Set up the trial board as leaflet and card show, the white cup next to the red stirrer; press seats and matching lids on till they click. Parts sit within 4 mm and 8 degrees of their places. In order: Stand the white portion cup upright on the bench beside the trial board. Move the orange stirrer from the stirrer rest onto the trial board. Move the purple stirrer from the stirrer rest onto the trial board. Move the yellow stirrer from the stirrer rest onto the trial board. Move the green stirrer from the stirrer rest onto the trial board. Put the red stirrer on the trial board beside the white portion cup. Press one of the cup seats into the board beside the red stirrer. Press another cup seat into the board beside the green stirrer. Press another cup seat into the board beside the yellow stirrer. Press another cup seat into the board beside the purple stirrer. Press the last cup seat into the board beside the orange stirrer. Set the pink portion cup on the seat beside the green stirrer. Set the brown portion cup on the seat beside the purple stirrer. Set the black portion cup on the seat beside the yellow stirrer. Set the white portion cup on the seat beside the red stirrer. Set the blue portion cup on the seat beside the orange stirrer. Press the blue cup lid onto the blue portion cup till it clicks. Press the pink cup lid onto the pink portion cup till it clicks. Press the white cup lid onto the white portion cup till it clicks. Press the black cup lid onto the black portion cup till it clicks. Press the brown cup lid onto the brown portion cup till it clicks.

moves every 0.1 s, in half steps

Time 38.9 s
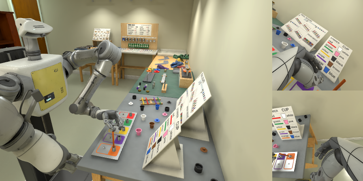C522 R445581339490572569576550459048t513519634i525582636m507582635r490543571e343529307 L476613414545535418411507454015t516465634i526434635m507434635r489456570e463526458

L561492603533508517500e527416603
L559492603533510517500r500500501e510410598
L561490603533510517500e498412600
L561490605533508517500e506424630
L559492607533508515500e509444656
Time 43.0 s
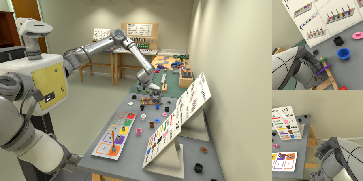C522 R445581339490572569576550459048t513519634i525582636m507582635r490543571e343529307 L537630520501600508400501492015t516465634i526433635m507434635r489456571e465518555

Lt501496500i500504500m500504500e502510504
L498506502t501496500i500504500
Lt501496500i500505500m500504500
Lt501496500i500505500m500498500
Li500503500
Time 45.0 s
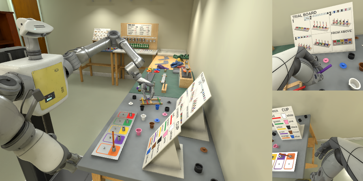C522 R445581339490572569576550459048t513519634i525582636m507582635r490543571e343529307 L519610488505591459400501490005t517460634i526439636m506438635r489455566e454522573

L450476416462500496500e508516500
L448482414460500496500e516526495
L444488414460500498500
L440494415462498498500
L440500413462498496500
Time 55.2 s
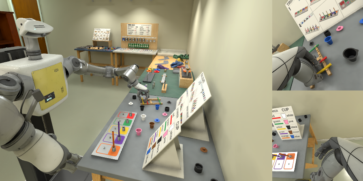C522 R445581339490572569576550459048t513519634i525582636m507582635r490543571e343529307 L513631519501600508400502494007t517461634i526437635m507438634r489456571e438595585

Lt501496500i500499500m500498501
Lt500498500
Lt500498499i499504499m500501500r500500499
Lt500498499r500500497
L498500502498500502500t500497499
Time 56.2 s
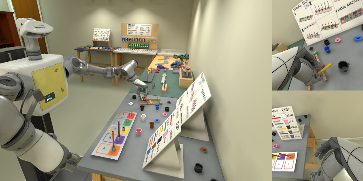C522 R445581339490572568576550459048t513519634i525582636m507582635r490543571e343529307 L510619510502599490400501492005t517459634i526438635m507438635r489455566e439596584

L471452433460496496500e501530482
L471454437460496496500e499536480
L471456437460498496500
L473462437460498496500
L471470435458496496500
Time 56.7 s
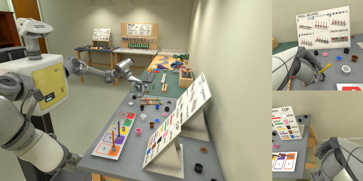C522 R445581339490572568576550459048t513519634i525582636m507582635r490543571e343529307 L503608492506590456401501488004t517459634i526438635m507438635r489455566e439604580

L469478431458496496500e488562462
L467486427460496496500e484570457
L467494425460496496500e478574451
L467500423460496494500e470578447
L464506422460496494500e459584442
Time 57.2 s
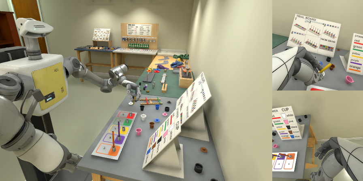C522 R445581339490572568576550459048t513519634i525582636m507582635r490543571e343529307 L496605471512568428401501484004t517459634i526438635m507438635r489455566e434621569

L464508420460496494500e453586434
L464510420460496492500e443584430
L466510421460496492500e433580427
L469510427458496492500e423574425
L471514429458496492500e413568426
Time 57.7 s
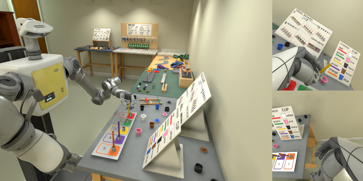C522 R445581339490572568576550459048t513519634i525582636m507582635r490543571e343529307 L488607450518538409402500481004t517459634i526438635m507438635r489455566e419642551

L469518429460496492500e406562422
L467518427462496492500e396556407
L471516433466496494500e398546404
L476512447472496495500e419530424
L487508471482498497500e456514458
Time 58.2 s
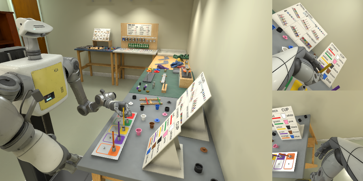C522 R445581339490572569576550459048t513519634i525582636m507582635r490543571e343529307 L482609434522511403403500478004t517459634i526438635m507438635r489455566e396654529

hold
L498500502
hold
hold
hold
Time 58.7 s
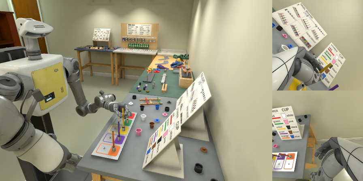C522 R445581339490572569576550459048t513519634i525582636m507582635r490543571e343529307 L481609432522508403403500477004t517459634i526438635m507438635r489455566e394655528

hold
L500498504
hold
Lt499496499m500502499
L498498502t499496499
Lt499496499
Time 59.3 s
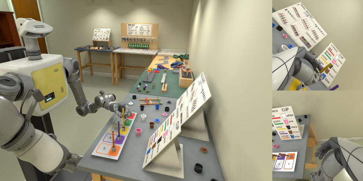C522 R445581339490572569576550459048t513519634i525582636m507582635r490543571e343529307 L481609433522508403403500477004t517459634i526438635m507438635r489455566e394655528

L498500502502500500500t499496499
L498506500506500502500t499496499
L500508500508500504500t499496499
Lt499496499i500501500
Lt499496499
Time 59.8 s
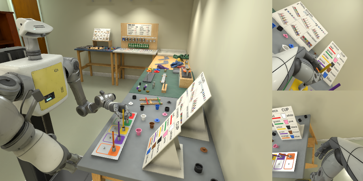C522 R445581339490572569576550459048t513519634i525582636m507582635r490543571e343529307 L481611432522512403403499477005t517459635i526438635m507438635r489455566e395655527

Lt499496499
Lt499496499i499502500
L498504502498500498500t499496499
L498510502496500494500t499496498
L500512502t499496499
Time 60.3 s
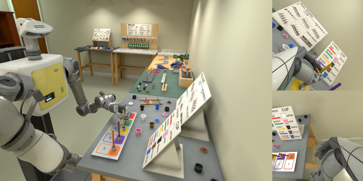C522 R445581339490572569576550459048t513519634i525582636m507582635r490543571e343529307 L481612432522511403403500477004t517459634i526438636m507438635r489455566e394655528

Lt499497499
Lt499497499i500503499
Lt499497499
Lt499497499
L498500502496500498500t499496499i500502499m500501500
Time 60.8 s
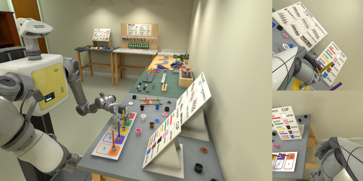C522 R445581339490572569576550459048t513519634i525582636m507582635r490543571e343529307 L481613432522510403403501478004t517459634i526438636m507438634r489455566e393655529

L498498502494500494500t499496499
L498496502494500492500t499496499
Lt499496499
Lt499496498m500502499
Lt499496498
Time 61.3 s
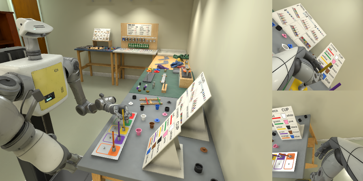C522 R445581339490572569576550459048t513519634i525582636m507582635r490543571e343529307 L481612432523506403403504477004t517459634i526438636m507438635r489455566e393655530

Lt499497499
L498498502502500504500t499497499
L498494500508500510500t499496499
L498492500511500512500t499496499
Lt499496499
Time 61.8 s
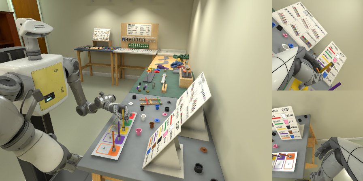C522 R445581339490572569576550459048t513519634i525582636m507582635r490543571e343529307 L481612432522511403403500478004t517459634i526438636m507438635r489455566e394655528

hold
L498498502
hold
L498502502
L500508504500500498500
L500510506
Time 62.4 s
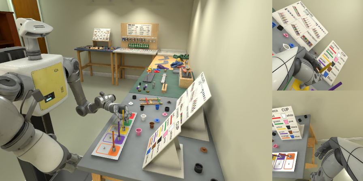C522 R445581339490572569576550459048t513519634i525582636m507582635r490543571e343529307 L481613432522512403403500477004t517459634i526438636m507438635r489455566e394655528

hold
hold
hold
L500504500
L502512498502500500500
L500516498
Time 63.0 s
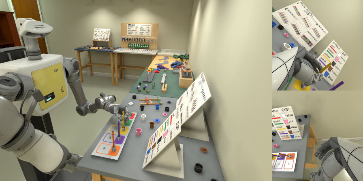C522 R445581339490572569576550459048t513519634i525582636m507582635r490543571e343529307 L482615432522512403403500477004t517459634i526438635m507438635r489455566e393655529

L498516500
L498512502
L498508502
hold
hold
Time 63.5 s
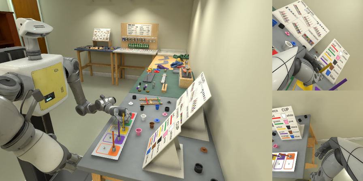C522 R445581339490572569576550459048t513519634i525582636m507582635r490543571e343529307 L481618432522513403403500477004t517459634i526438635m507438635r489455566e392655530

hold
L498500502t500498500i500501500m500501500
Lt500501500i500501500m500501500
Li500499500m500499500
hold
L498498504t500501500i500498500m500498500
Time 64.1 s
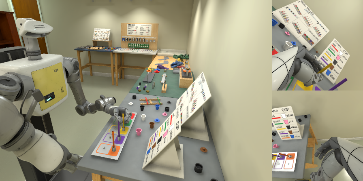C522 R445581339490572569576550459048t513519634i525582636m507582635r490543571e343529307 L481618432522513403403500477007t517460634i526438636m507437635r489455566e392655530

L498494508i500498500m500498500
L497488528502500502500t499504500i500496500m500496500e499498512
L500482554506500502500t499504500m500497500r500501503e495496522
L519484573518502503500r500501504e528488543
L540488578530504505500t500502500i499499500r500501504
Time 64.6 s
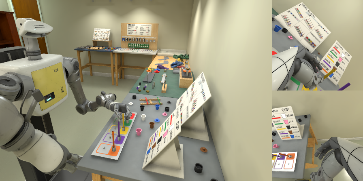C522 R445581339490572569576550459048t513519634i525582636m507582635r490543571e343529307 L482616441522519404402500478015t516465634i526433636m507433635r489456568e393654535

L554490578538504506500
L560490577538504508500r500500502
L559492575538504508500
L559494573540504506500
L559494573540504506500e591420574
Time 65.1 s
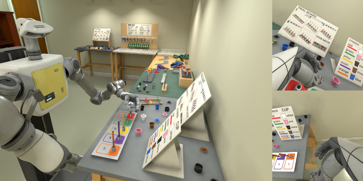C522 R445581339490572569576550459048t513519634i525582636m507582635r490543571e343529307 L497616460516551415402500482016t516465634i525433636m507433635r489456571e418640555

L561492575540504506500e583416568
L560494577540504506500e573418557
L560494577540504506500e562422547
L559494575540504506500e560422537
L559492571540504506500e555424530
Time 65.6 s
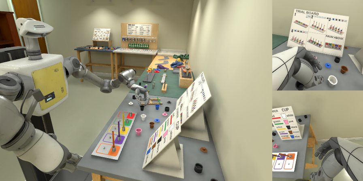C522 R445581339490572569576550459048t513519634i525582636m507582635r490543571e343529307 L511615478510575435401501485016t516465634i525433636m507433635r489456571e435620569

L559498569540504504500e551430522
L559502569540504504500e545436516
L557508572540502504500e539442512
L557510572540502502500e534446508
L561516571540504502500e534450502
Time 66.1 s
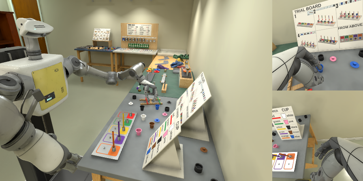C522 R445581339490572568576550459048t513519634i525582636m507582635r490543571e343529307 L528618499504595468401501489016t516465634i525433636m507433635r489456571e446604574

L563518569540504504500e534456496
L561522569540504502500e532462491
L555526566538504502500
L545522556534502500500
L534514543526502501500
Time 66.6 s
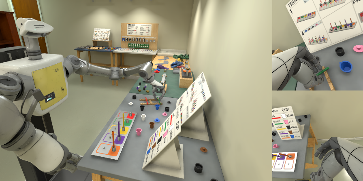C522 R445581339490572568576550459048t513519634i525582636m507582635r490543571e343529307 L543624518500600501400500493016t516465634i525433636m507433635r489456571e453594572

L517506523516500499500
L504502508
hold
hold
hold
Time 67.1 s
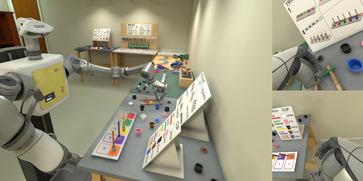C522 R445581339490572568576550459048t513519634i525582636m507582635r490543571e343529307 L545625521500600508400501493016t516465634i525433636m507433635r489456571e455592572

hold
L500500500
hold
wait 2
L496510500498502500500
L496522502
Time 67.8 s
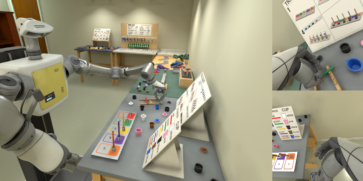C522 R445581339490572568576550459048t513519634i525582636m507582635r490543571e343529307 L545627521500600508400500494016t516465634i525433636m507433635r489456571e454593572

L496528502
L498522502
hold
L498502500
hold
hold
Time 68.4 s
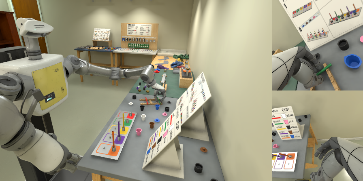C522 R445581339490572568576550459048t513519634i525582636m507582635r490543571e343529307 L545630521500600507400500494016t516465634i525433636m507433635r489456571e453595572

Lt500498500i500502500m500501501
L496500502t501495500i500506500m500504501
Lm500505500
Lt501495500i500506500m500506500
Lt501496500i500506500m500506500
Lt500499500m500506500
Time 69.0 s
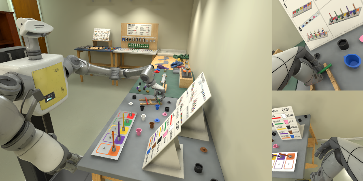C522 R445581339490572568576550459048t513519634i525582636m507582635r490543571e343529307 L545631521500600507400501494005t517461635i526440636m507439636r489456571e453595572

Lt500497499i499503499m500502499
Lt501494498i499502498m499501498r500500497
hold
L498494500r500500497e502506494
L494472496496500500500r500500497e504500496
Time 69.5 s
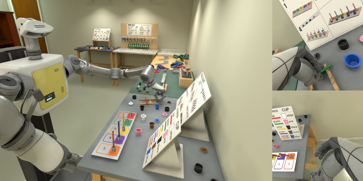C522 R445581339490572568576550459048t513519634i525582636m507582635r490543571e343529307 L545631521500600508400500494004t517460634i525440635m506440635r489456569e453595572

L487450489490498498500
L473438477478498497500
L458444464466498498500
L452450454460496498500
L450452450460496498500e478530505
